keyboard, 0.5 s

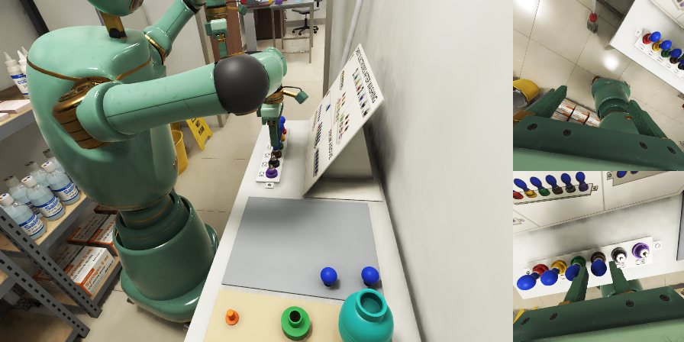R 11 415 697, 1 100 0, -19 0 -98, 38. L -137 240 972, 0 100 0, 10 0 -99, 110. Camera 489, -7 61 79, 99 11 0

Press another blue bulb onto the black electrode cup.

R> d11 r29 s69 e3 z4
